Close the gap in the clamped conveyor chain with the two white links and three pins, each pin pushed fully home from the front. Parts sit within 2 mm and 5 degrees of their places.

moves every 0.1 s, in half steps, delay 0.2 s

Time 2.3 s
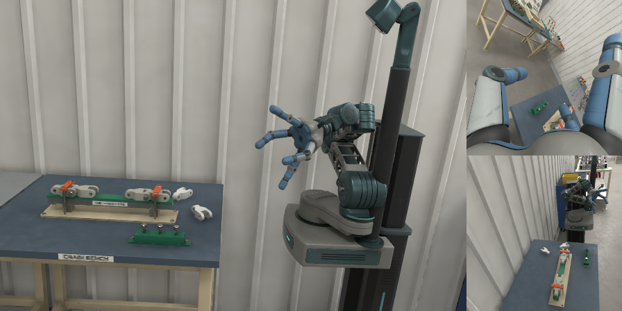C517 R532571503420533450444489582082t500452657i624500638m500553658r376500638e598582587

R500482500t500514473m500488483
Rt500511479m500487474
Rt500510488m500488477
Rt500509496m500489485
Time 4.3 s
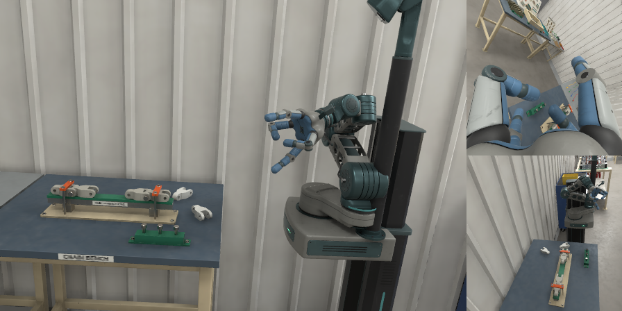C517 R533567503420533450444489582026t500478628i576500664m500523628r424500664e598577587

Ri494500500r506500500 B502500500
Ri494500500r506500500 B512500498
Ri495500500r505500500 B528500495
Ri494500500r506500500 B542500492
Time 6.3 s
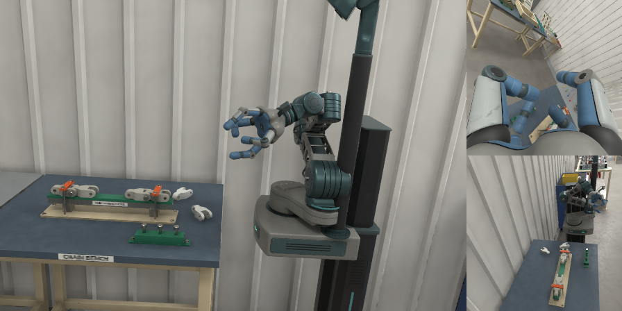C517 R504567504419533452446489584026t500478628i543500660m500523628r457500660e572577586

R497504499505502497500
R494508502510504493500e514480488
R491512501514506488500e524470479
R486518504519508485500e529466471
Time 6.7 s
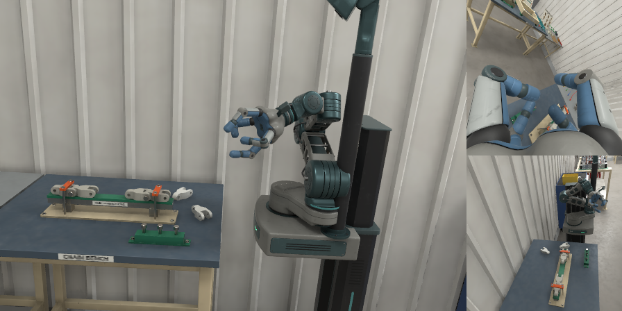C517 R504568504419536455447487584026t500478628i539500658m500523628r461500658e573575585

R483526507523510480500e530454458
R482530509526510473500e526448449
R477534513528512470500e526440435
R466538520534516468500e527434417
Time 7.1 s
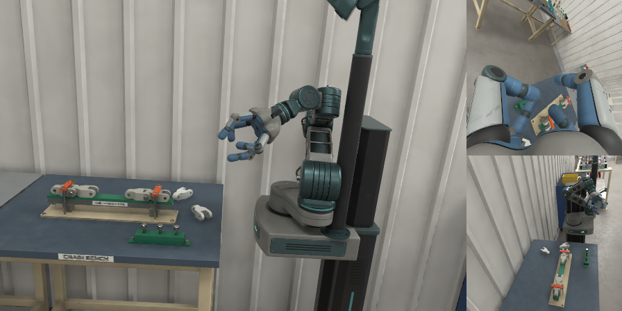C517 R500575506424557469451480585026t500478628i539500658m500523628r461500658e579566577

R453542531541518468500e522428399
R444548542542518465500e506428383
R438554555539518457500e482430375
R440564569533518449500e452432373
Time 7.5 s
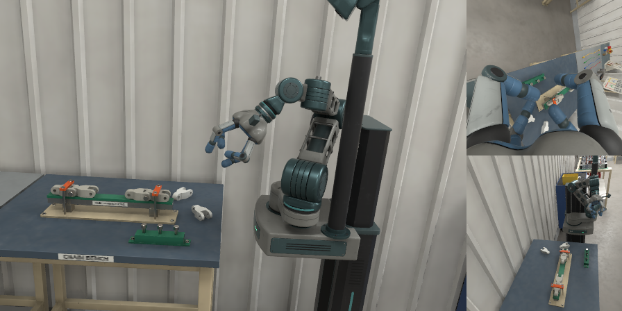C517 R492583512435576494455468584026t500478628i539500658m500523628r461500658e583551556

R444570582525518443500e423438383
R451574597516518441500e397448398
R451578614513510448500e385458418
R454586622512500461500e388468440
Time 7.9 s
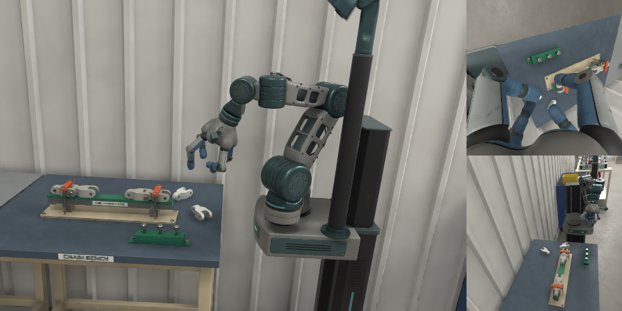C517 R482598529471594517454470583026t500478628i539500658m500523628r461500658e568538532

R465592621506492472500e395476464
R481594613497490478500e401484484
R496594599491490482500e406490502
R507590584487492487500e416494517
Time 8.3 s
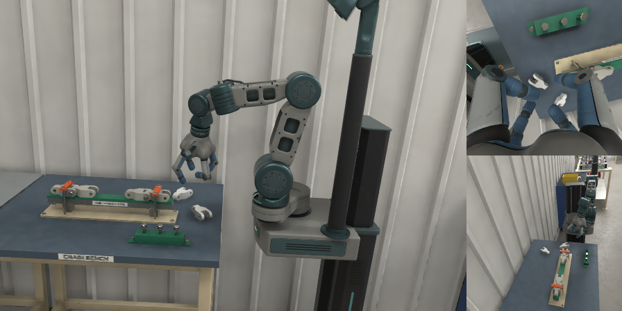C517 R475617554495598521445480581026t500478628i539500658m500523628r461500658e544532523

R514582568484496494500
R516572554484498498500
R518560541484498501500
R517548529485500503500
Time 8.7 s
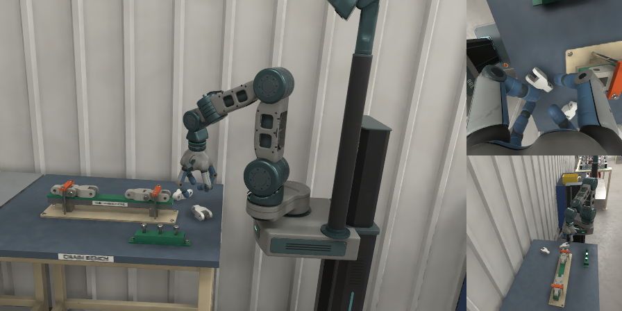C517 R478636570502600508441495580026t500478628i539500658m500523628r461500658e528532529

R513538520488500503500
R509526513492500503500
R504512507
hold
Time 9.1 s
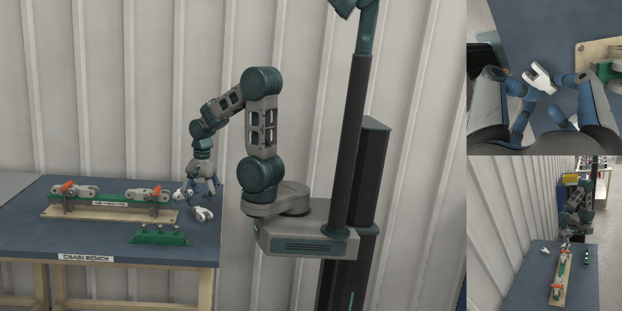C517 R480643573501600500441500581026t500478628i539500658m500523628r461500658e522532536

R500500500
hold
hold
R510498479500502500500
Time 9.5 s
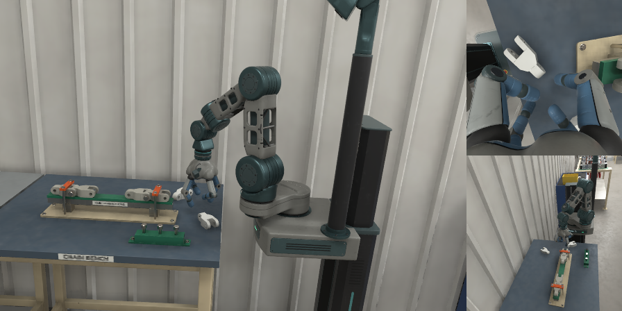C517 R480643574500600500441500581026t500478628i539500658m500523628r461500658e521532536

R521496455500504500500
R531500434500504500500
R534510427498504501500e551502461
R524524446498504501500e526502478
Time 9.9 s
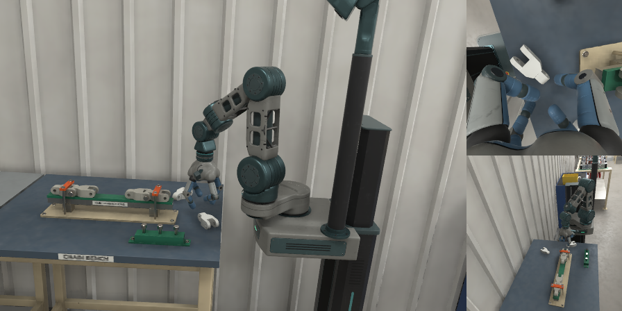C517 R484643566500600500443500582026t500478628i539500658m500523628r461500658e527532531

R513536472
R505540489
R502538496
R500522500
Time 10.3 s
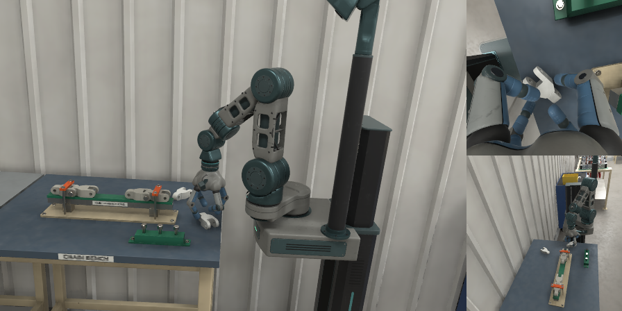C517 R488651558500600500444500583026t500478628i539500658m500523628r461500658e528532529

R500508500
hold
hold
Ri494500502r506500502
hold
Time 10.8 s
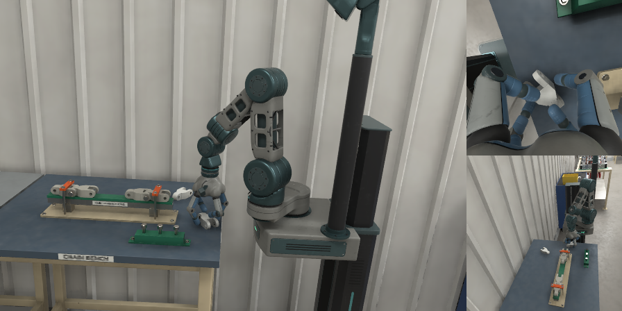C517 R488653558500600500444500583026t500478628i539500658m500523628r461500658e526532531

Ri494500502r506500502
Ri492500501r508500501
Ri491500500r509500500
Ri490500499r510500499
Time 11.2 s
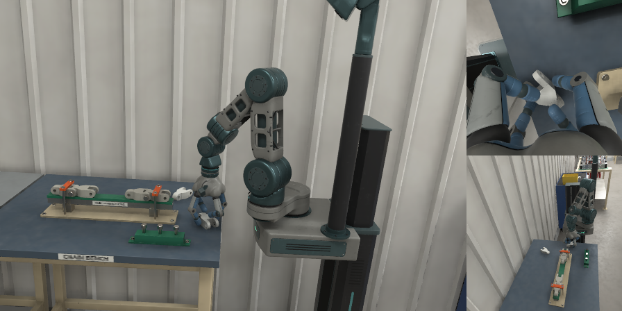C517 R488653558500600500444500583026t500478628i532500660m500523628r468500660e526532531

Ri488500497r512500497
Ri487500496r513500496
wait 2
R500478500
R497454499
R488426501500496500500
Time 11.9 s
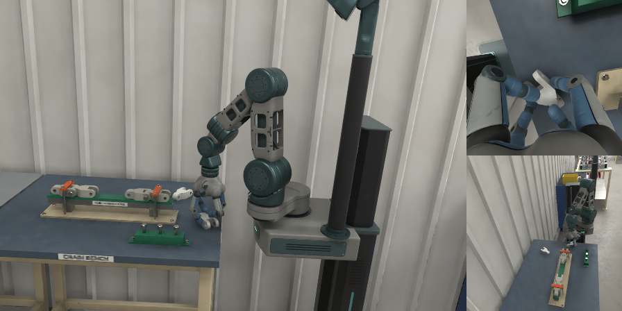C517 R488652558500600500444500583026t500478628i529500661m500523628r471500661e527532530

R473410503500492500500
R451408506500486500500
R432418506499478498500
R413436510499472498500
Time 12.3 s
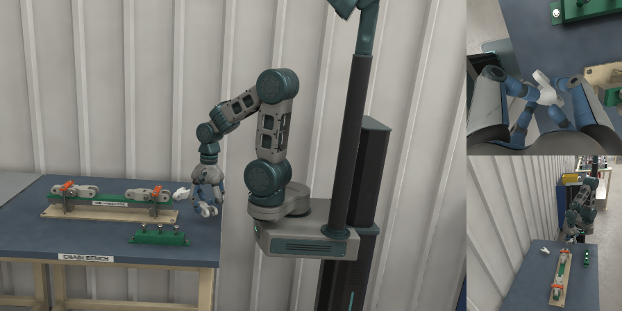C517 R484636558499600500441499581026t500478628i529500661m500523628r471500661e535532525

R400454511500470500500
R391472510500468500500e422510535
R388484509500466500500e414516533
R390492508500466500500
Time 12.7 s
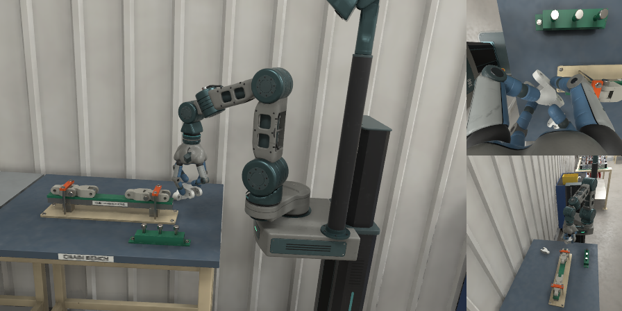C517 R466624560500600500426500568026t500478628i529500661m500523628r471500661e524533531

R388492512499466503500
R388494512499466503500
R390492511499466503500
R390494511499466503500
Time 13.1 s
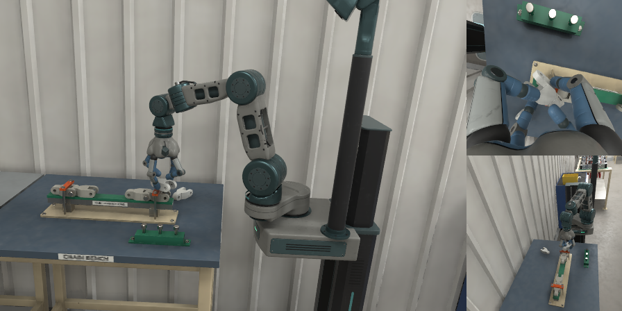C517 R443622562501600500412501548026t500478628i529500661m500523628r471500661e505537538

R388494512499464503500
R388496512499464503500
R388500512499466503500
R392506511499468503500
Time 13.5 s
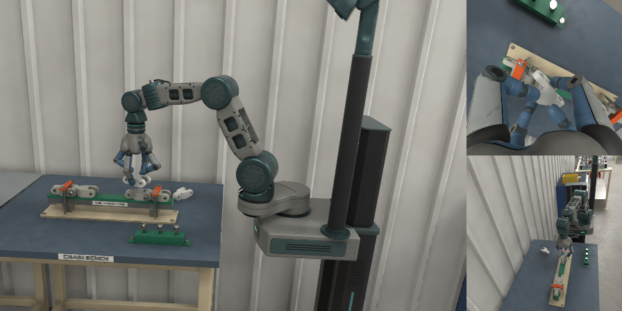C517 R420620564501600500403501525026t500478628i529500661m500523628r471500661e486545546

R403514509499470503500
R431522508499478503500
R460526505499488503500
R482516502
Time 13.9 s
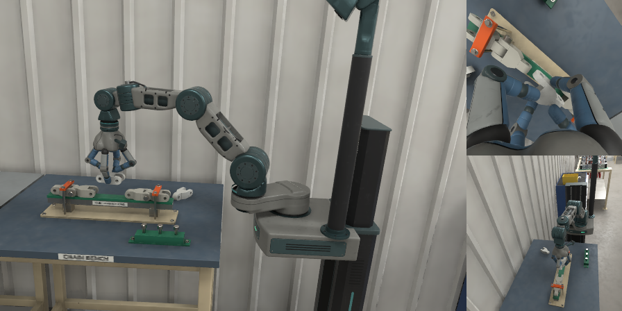C517 R398623566501600499400501501026t500478628i529500661m500523628r471500661e469556553

R494506502501498502500
hold
hold
hold
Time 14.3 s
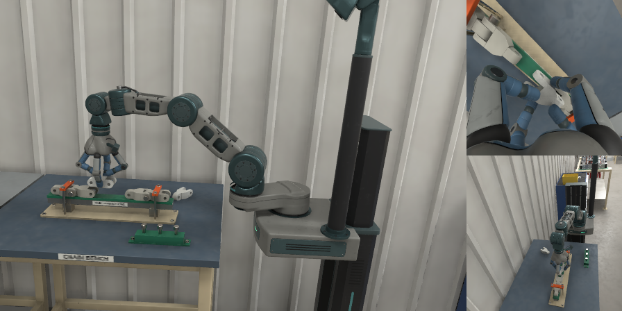C517 R396625566500600500400500499026t500478628i529500661m500523628r471500661e467558554

R502504499499500503500
R503510501499500506500
R503512501
R500512500e499506496
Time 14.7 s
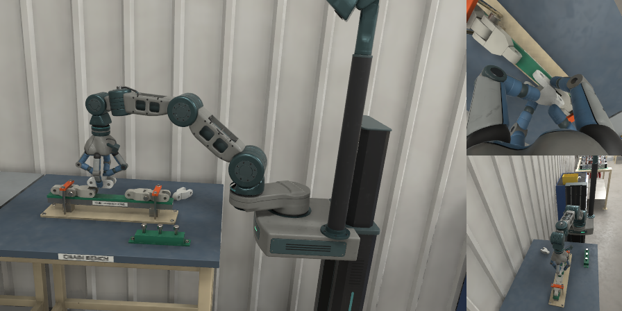C517 R396626566498600500400498499026t500478628i529500661m500523628r471500661e468557553

R500514500e497508495
R500514500e496506498
R502514499
R500518500
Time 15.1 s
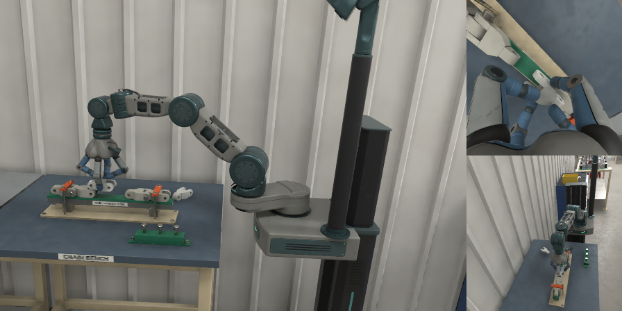C517 R396629566498600499400498499026t500478628i529500661m500523628r471500661e468558553

R500518500
R500518500
R502516499
R500514500
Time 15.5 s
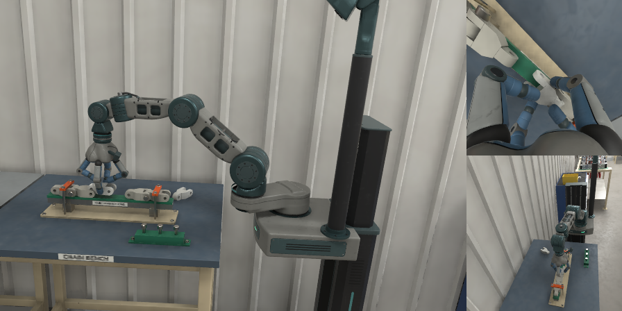C517 R396633566498600499400498499026t500478628i529500661m500523628r471500661e468559552

R500508500
hold
hold
Ri509500500r492500500
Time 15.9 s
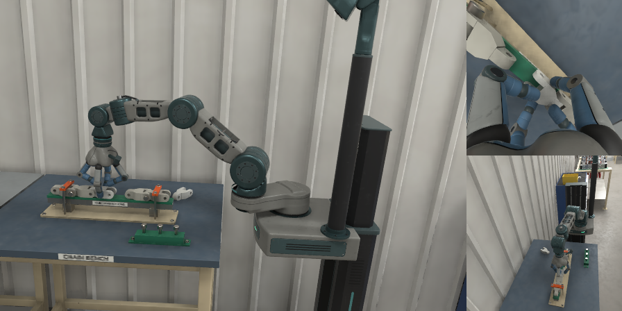C517 R396635566498600499400498499026t500478628i529500661m500523628r471500661e467559552

Ri508500499r491500500
hold
Ri507500499r493500499
Ri504500499r497500498
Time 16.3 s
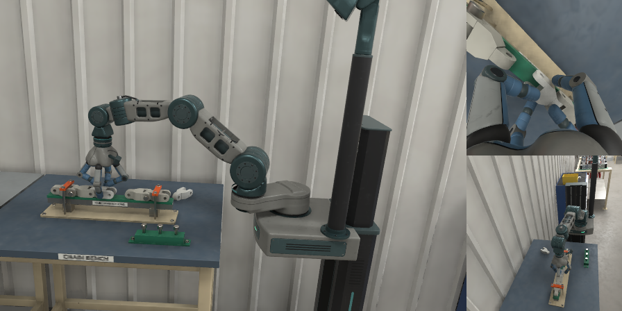C517 R396635566498600499400498499026t500478628i536500660m500523628r463500661e467559552

Ri502500498
Rr501500498
hold
Rr500500499
hold
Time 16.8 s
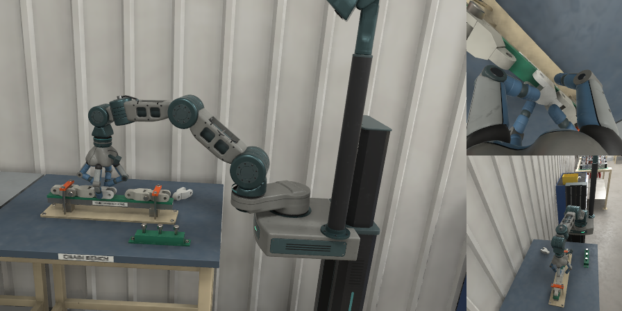C517 R396635566498600499400498499026t500478628i539500658m500523628r461500658e467559552

hold
R500480500
R504460502
R511454509500496500500
R526462521500488500500
R549478537500476500500
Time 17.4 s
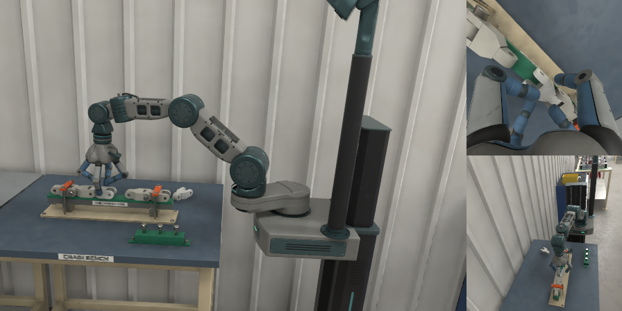C517 R396630566497600499400497499026t500478628i539500658m500523628r461500658e469557552

R570490552499468498500
R581504561501464497500
R581514564502462499500
R582520563502462499500e548476507
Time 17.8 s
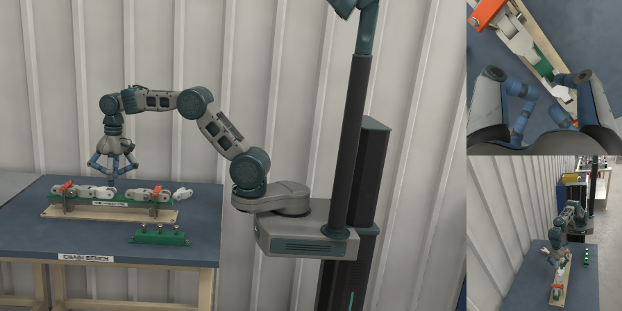C517 R407626574498600499402497481026t500478628i539500658m500523628r461500658e479549555

R584520562502462499500
R584522562501460497500
R581522564501460497500
R582524566503462498500
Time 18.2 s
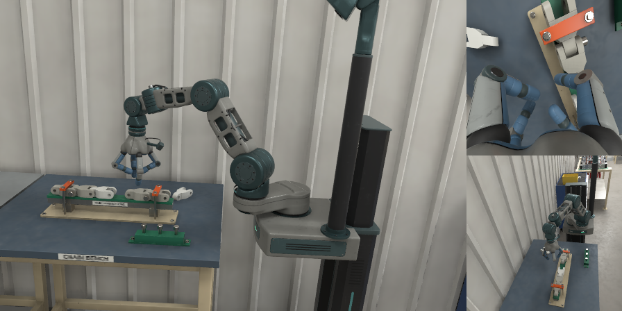C517 R427630589498600499413498451026t500478628i539500658m500523628r461500658e488544557

R582522563503462498500
R583524560502462499500
R580528562502462499500
R576532560502464499500
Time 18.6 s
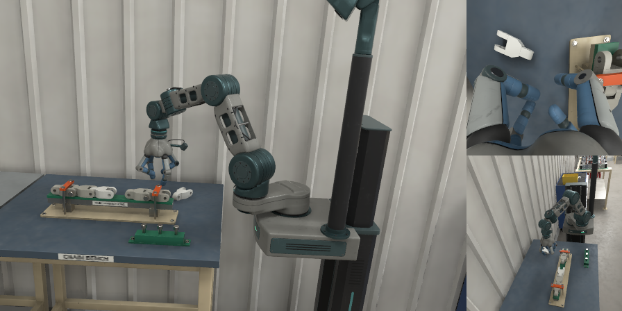C517 R442635601499600499427499431026t500478628i539500658m500523628r461500658e495541561

R568534551501468497500
R549532537501478497500
R529528522502488499500
R513518508502494499500
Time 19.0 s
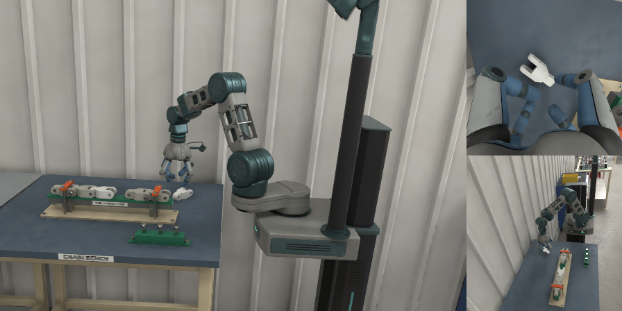C517 R457641612500600499446499416026t500478628i539500658m500523628r461500658e498540566

hold
hold
hold
R499516498
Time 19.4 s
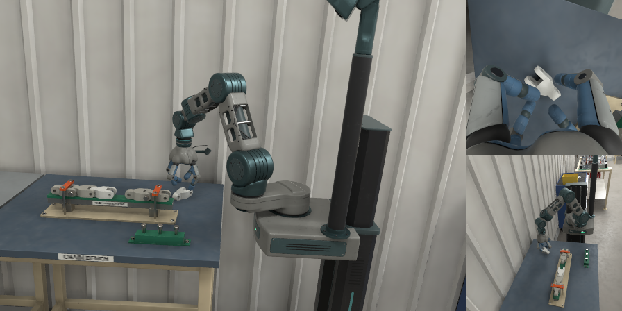C517 R459645614500600500449500414026t500478628i539500658m500523628r461500658e498541567

R497532499501500502500
R500538500
R500532500
R500520500
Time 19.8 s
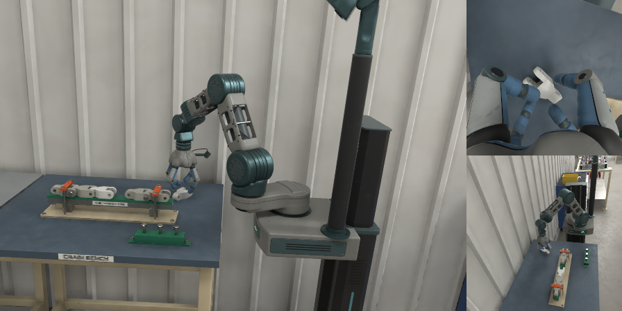C517 R459650614500600500449500414026t500478628i539500658m500523628r461500658e497542569

hold
hold
hold
Ri494500502r506500502
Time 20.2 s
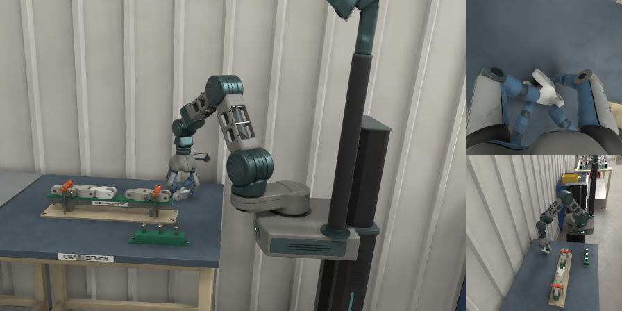C517 R459652614500600500449500414026t500478628i539500658m500523628r461500658e496543570

hold
Ri494500502r506500502
Ri492500500r508500500
Ri490500499r510500499
Ri489500498r511500498
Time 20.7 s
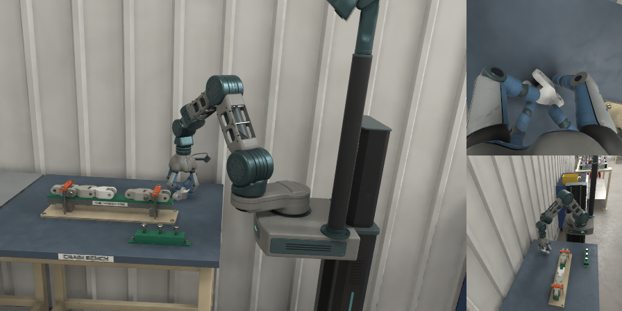C517 R459652614500600500449500414026t500478628i533500660m500523628r467500660e496543570

Ri489500498r511500498
Ri488500497r512500497
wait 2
R500480500
R499456498
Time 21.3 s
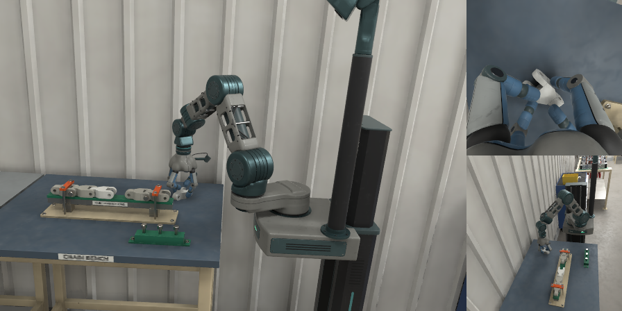C517 R459652614500600500449500414026t500478628i529500661m500523628r471500661e496543570

R493428493500506500500e520486468
R483412482500512500500
R468410466500520500500
R452420453500528500500
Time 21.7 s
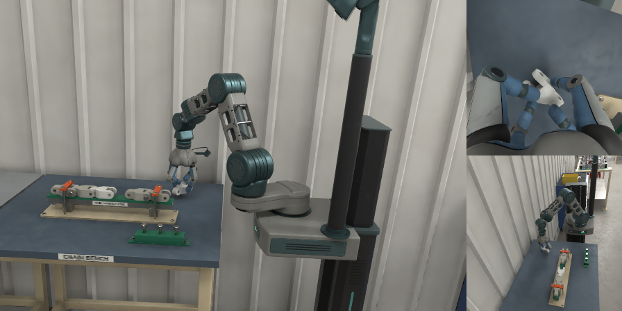C517 R458642613499600500447500415026t500478628i529500661m500523628r471500661e500540564

R439442440499536498500
R430462431499542498500
R428480428500546500500
R427490426498546501500
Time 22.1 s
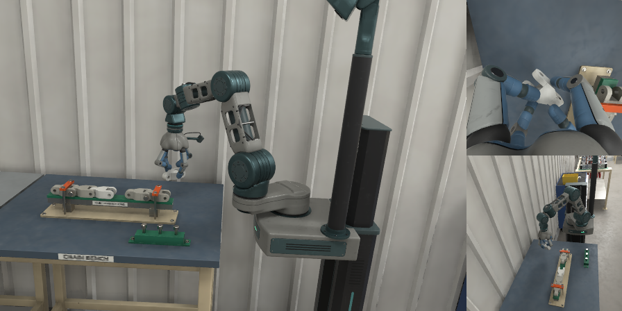C517 R446626601500600501427501432026t500478628i529500661m500523628r471500661e499539557

R426496424498546501500
R424498425498546501500
R425500427498546501500
R428500428498546501500
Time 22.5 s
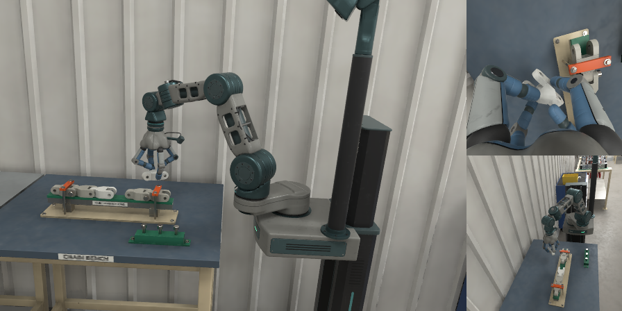C517 R430625585500600501409501459026t500478628i529500661m500523628r471500661e492541552

R430500431501544502500
R435500435501540502500
R450500449498530501500
R466500467498520501500
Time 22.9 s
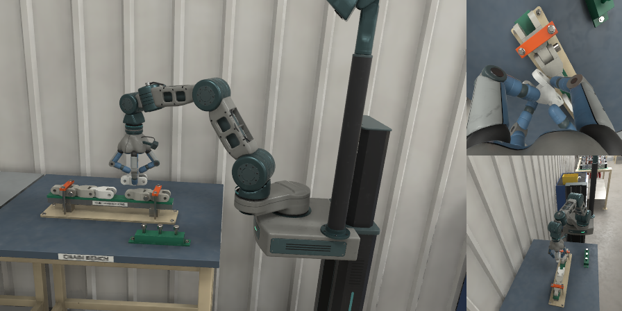C517 R416625570500600501401501490026t500478628i529500661m500523628r471500661e483546548

R484500487498512501500
hold
hold
hold
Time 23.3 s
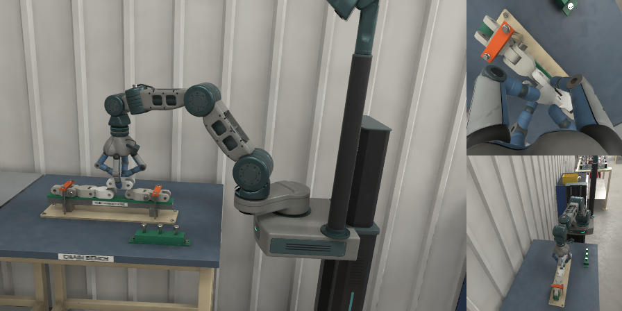C517 R411625566501600500400501500026t500478628i529500661m500523628r471500661e480548548

R500500500
R500504500499498503500
R500508500501496504500
R500514500501496504500
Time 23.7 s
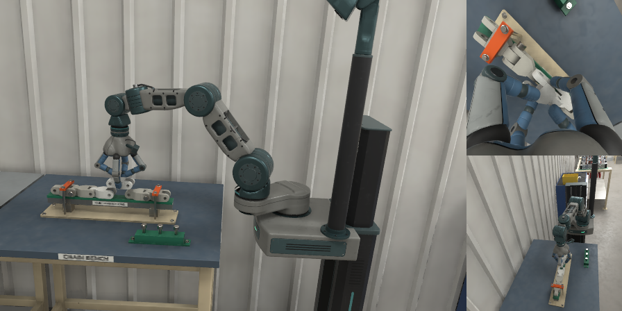C517 R411625566500600500400500500026t500478628i529500661m500523628r471500661e480548548

R500522500
R498528501
R500532500
R500528500e497512495
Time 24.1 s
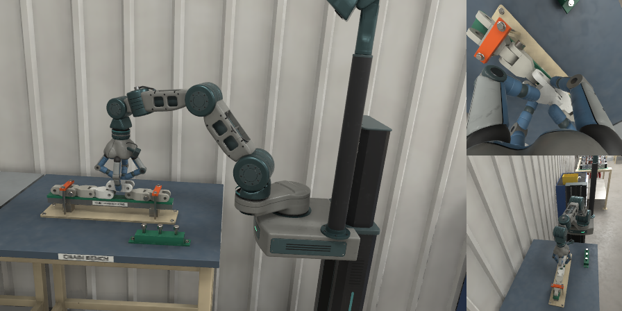C517 R411629566498600500400498498026t500478628i529500661m500523628r471500661e481548548

R500522500
R500512500
R501506502
hold
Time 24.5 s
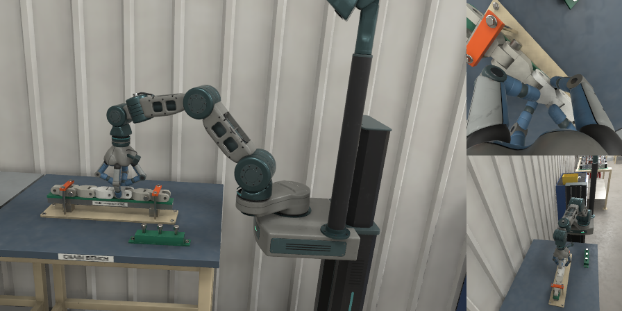C517 R411634566498600500400498498026t500478628i529500661m500523628r471500661e480550547

hold
hold
Ri508500500r492500500
Ri509500500r491500500
hold
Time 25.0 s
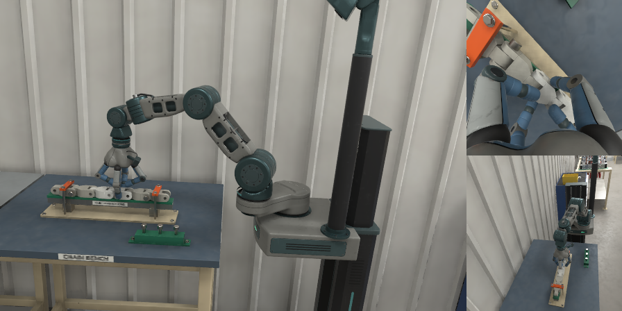C517 R411634566498600500400498498026t500478628i530500661m500523628r470500661e480550547

Ri507500499r493500499
Ri503500498r497500498
hold
Ri500500498r500500498
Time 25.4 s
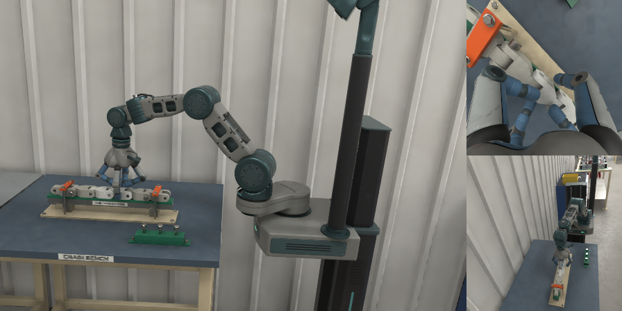C517 R411635566498600500400498498026t500478628i539500660m500523628r461500660e480550547

hold
hold
R500480500i500500499r500500499
R502462499
R508454490502504506500
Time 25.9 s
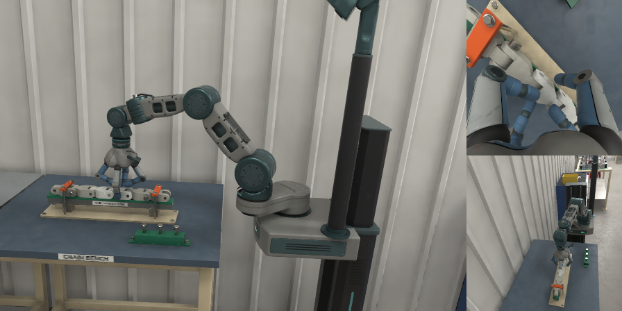C517 R411633566498600500400498498026t500478628i539500658m500523628r461500658e480550547

R518462476503510512500
R534474454507518522500
R548488435511526531500
R558500421513530537500
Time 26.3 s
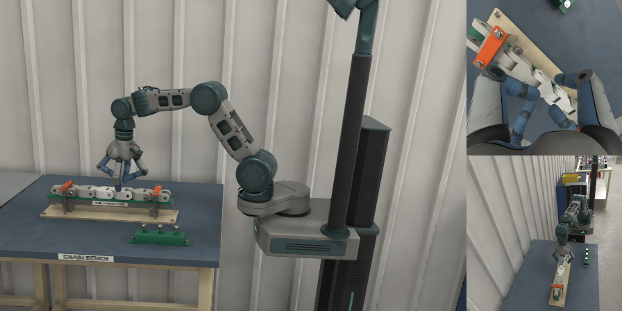C517 R414626561489599503401489505026t500478628i539500658m500523628r461500658e489544541

R561506419514532539500
R561514419514532539500
R560518420515532541500
R560522420515532541500
